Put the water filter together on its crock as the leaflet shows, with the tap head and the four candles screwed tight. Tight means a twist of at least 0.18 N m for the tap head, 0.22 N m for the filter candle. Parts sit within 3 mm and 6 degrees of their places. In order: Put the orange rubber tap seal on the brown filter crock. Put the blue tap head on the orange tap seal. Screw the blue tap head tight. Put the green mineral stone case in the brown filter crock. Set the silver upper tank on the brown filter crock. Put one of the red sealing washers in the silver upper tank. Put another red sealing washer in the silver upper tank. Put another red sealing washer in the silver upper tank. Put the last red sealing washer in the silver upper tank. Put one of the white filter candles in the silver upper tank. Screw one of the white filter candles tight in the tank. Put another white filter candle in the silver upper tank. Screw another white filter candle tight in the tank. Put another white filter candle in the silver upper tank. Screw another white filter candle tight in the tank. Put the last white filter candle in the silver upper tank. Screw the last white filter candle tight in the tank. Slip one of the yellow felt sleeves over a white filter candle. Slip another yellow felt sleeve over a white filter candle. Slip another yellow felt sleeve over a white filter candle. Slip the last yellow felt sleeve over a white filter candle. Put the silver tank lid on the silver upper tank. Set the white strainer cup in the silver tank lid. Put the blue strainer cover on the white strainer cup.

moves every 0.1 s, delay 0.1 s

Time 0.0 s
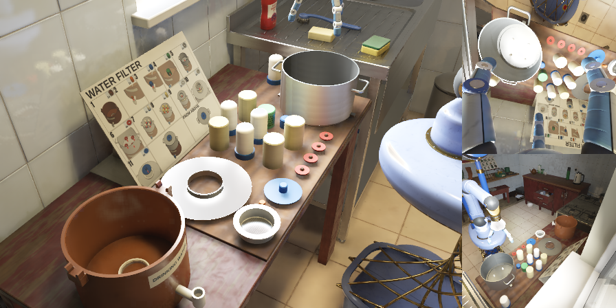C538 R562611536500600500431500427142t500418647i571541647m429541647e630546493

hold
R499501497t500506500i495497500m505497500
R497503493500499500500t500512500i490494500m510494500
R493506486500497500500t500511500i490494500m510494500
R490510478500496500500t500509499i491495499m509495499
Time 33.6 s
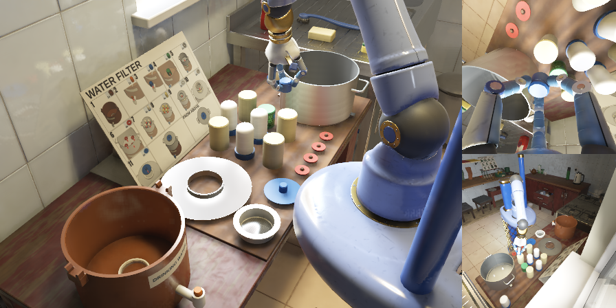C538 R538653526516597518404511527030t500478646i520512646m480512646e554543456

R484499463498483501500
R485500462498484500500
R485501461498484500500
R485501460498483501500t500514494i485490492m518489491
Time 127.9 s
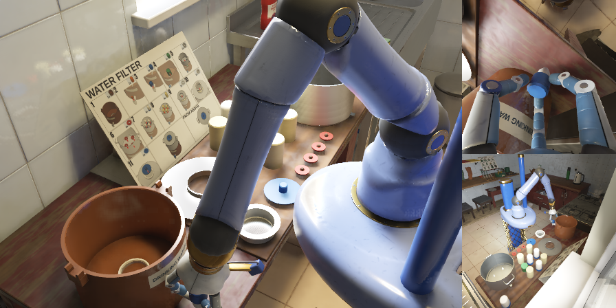C538 R484679376482595526456516411040t500473646i525514647m476514647e526548379

R500499501500484500500
R500499501500484500500
R500500501500484500500
R500500500500483500500
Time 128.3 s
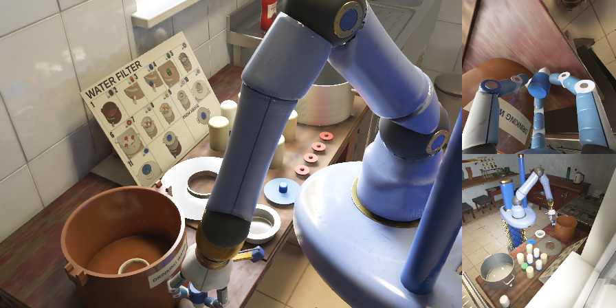C538 R484679377477595521480516403041t500472646i525514647m475514647e528546380

R501499501500483500500
R501499501500484500500
R501499501500484500500
R500500501500483500500
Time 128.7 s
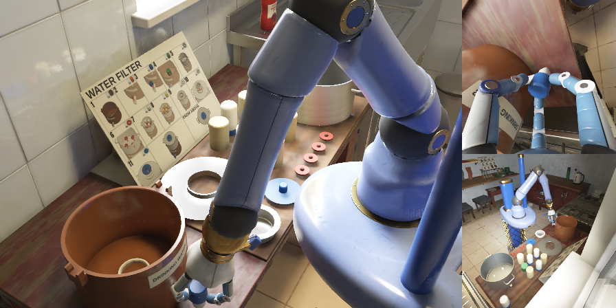C538 R484679377472595514505516401041t500472646i525514647m475514647e530545379

R500500501500484500500
R501501501500484500500e516505467
R501501501500484499500e523512452
R499498499500484501500e519511463
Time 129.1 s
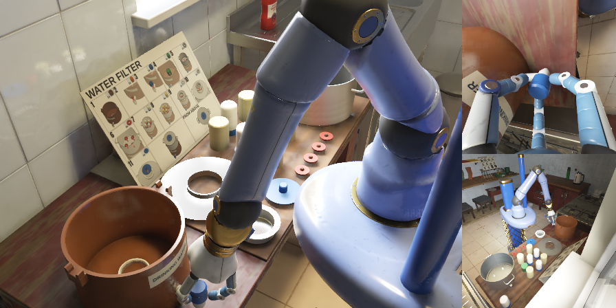C538 R484680378470595507530516406041t500472646i525514647m475514647e534545372

R500498501500484500500
R499499502500487501500
R500500502500490501500
hold
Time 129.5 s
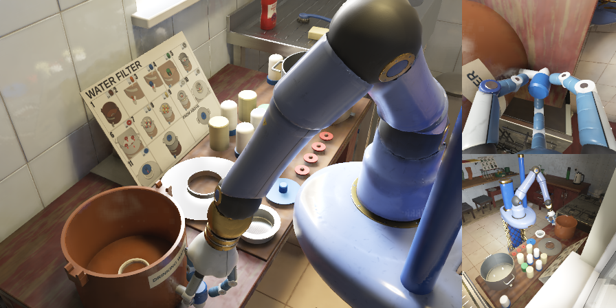C538 R484679378469595499551516415041t500472646i525514647m475514647e539549362

R500499501500499500500
hold
R500500500
Rt500503500i497499500m503498500
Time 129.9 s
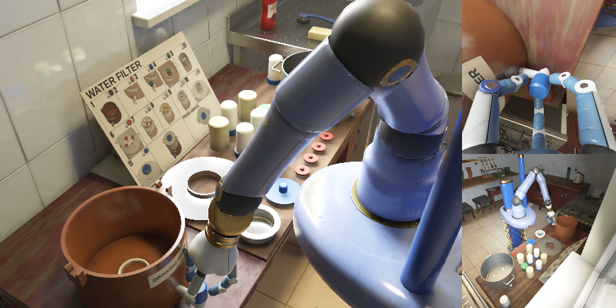C538 R484679378469595498555516418041t500472646i525514647m475514647e539549362

Rt500505500i495498500m505498500
Rm505498500
Rt500505500i498499500m500500499
Rt500505500i500500499m500500499
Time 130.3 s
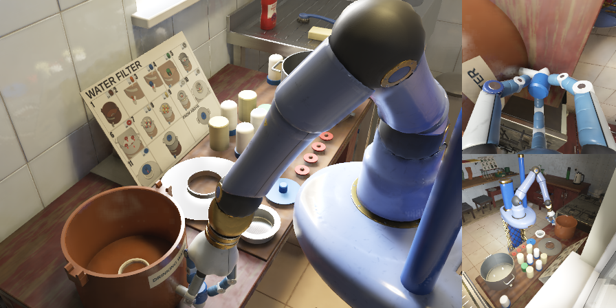C538 R484679378469595498555516418035t500477647i522513647m477513647e539549361

Rt500503499i494496498m507496498
Rt500507497i487492495m514492495
Rt500510495i484491493m517490493
R500500500500501500500
R500499500500504500500i485492493m516492493
R500499500500509500500t500510495m517492492
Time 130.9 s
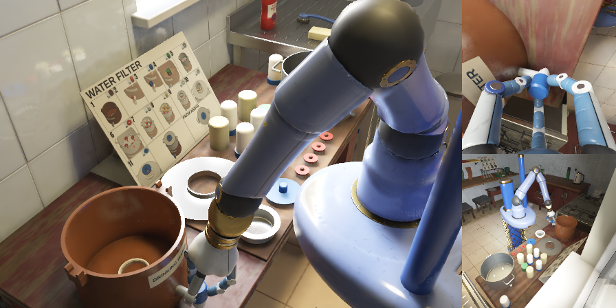C538 R484679378469595498553516417031t500478646i521512646m479512647e539549361

R500499500500513500500t500511495i484492493
R500500499500515500500m516490492
R500500499500516500500
R499500499500517501500i484493493e483491535
